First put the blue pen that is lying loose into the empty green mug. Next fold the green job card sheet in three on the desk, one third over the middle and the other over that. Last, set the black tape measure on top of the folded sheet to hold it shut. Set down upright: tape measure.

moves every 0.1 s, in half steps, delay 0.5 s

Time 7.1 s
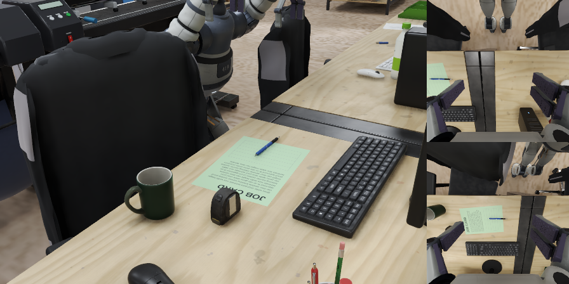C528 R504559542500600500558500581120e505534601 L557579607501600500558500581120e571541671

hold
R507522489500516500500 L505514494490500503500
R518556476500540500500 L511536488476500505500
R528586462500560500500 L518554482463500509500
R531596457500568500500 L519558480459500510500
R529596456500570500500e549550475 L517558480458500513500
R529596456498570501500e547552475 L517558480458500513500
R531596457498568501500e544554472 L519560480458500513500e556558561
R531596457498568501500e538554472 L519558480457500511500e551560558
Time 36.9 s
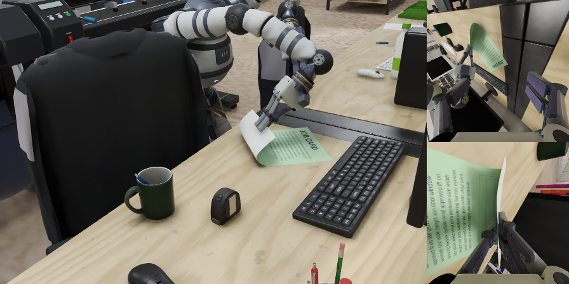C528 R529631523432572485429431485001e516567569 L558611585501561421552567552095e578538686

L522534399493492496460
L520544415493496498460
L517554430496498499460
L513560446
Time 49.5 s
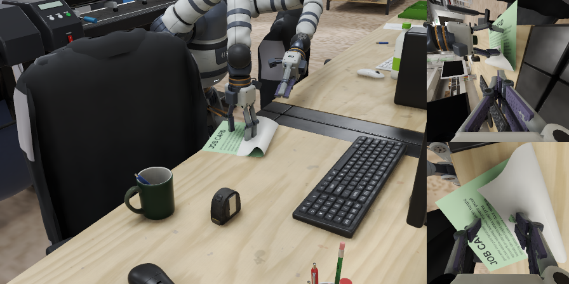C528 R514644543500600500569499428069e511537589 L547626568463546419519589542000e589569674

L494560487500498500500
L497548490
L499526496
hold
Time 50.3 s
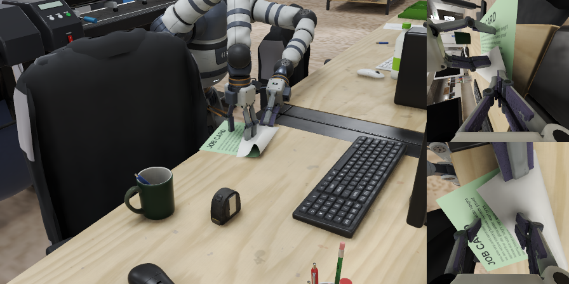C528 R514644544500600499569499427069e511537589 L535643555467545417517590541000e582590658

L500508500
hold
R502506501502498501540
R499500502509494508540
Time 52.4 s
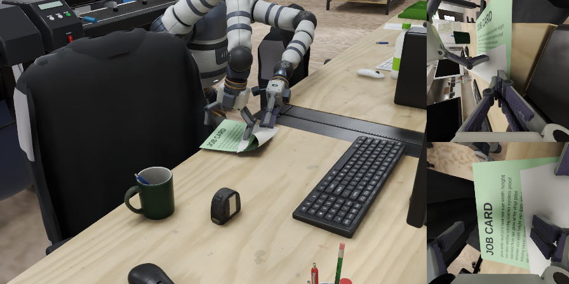C528 R503644543483598507591519462120e509538583 L535644555467544417517590541000e582592659

R501532498483502463500
R503530497485500465500
R503524497489502478500
hold
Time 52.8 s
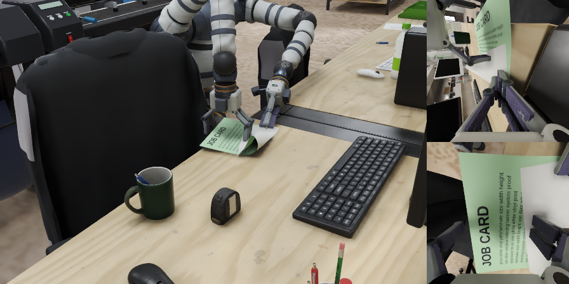C528 R503649543503600498593496462120e499533576 L535644555467544417517590541000e582592658

R499510498501502502500
R498508499
R498508499
hold
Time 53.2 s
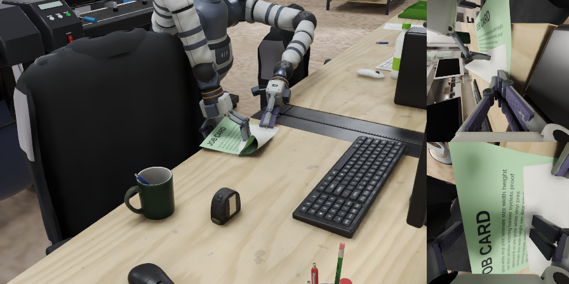C528 R505653542531594487587467464120e461537554 L535644555467544417517590541000e582592659

R501502498502500506480
R507490496502500508500
R508482493507500515500
R505478494511500524500
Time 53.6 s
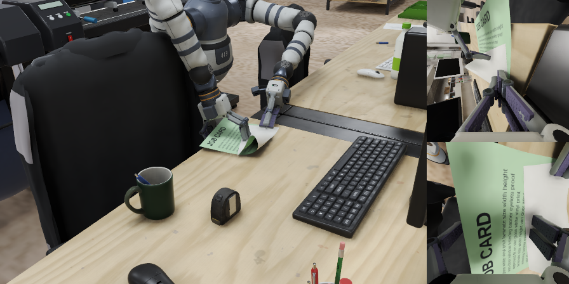C528 R505654542532594486587465464120e459538553 L535644555467544417517590541000e582592659

R498480499514500533500
R494488500519502542500
R498484499521502548500
R499482498521502550500
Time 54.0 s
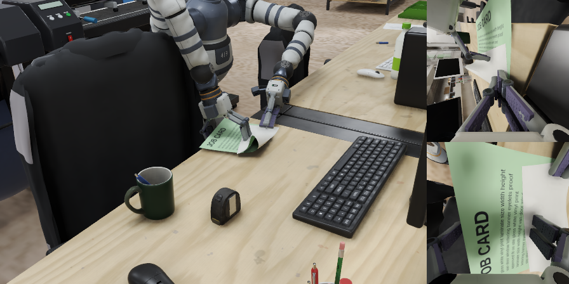C528 R506652542528595488588469464113e466534557 L535644555467544417517590541000e582592659

R500486500519502542500
R498494501512502526500
hold
R494506500502500506500
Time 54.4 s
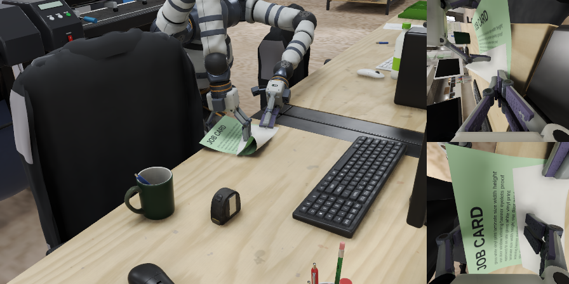C528 R506647542506600497592493462101e496531575 L535644555467544417517590541000e582592658

hold
hold
hold
R498506499503500503465
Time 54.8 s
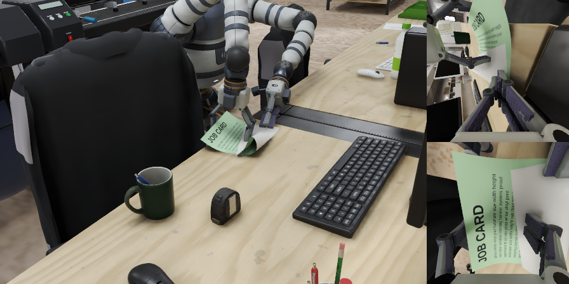C528 R506644542489599504591512461101e509537584 L535644555467544417517590541000e582592658

R505500496505500511500
R513494494510502518500
R522490489511502522500
R518494490511502522500
R510502491507500517500
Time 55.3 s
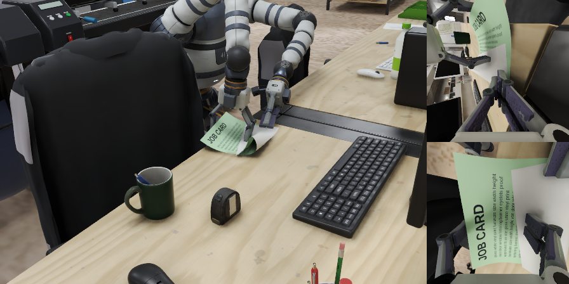C528 R506644542488599504592512462101e509537584 L535644555467544417517590541000e582592658

hold
hold
hold
R497504497
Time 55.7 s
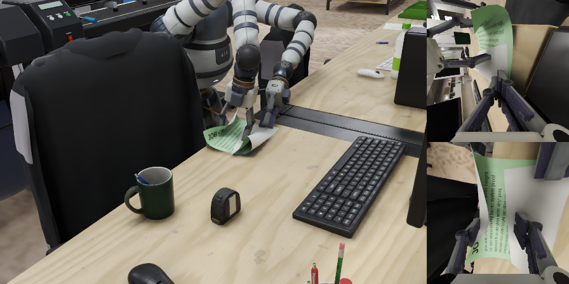C528 R509642541480598508590522463066e513540586 L535644555467544417517590541000e581592658

hold
hold
hold
hold
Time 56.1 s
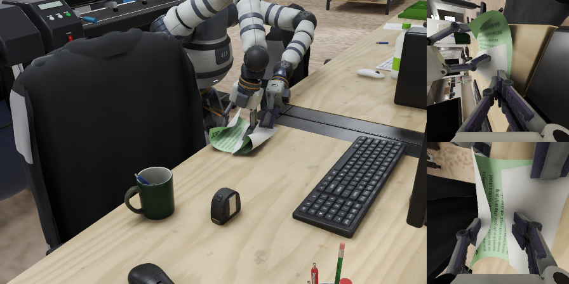C528 R511642540475596510589527463065e515544586 L535644555467544417517590541000e582592658

hold
hold
hold
hold
hold
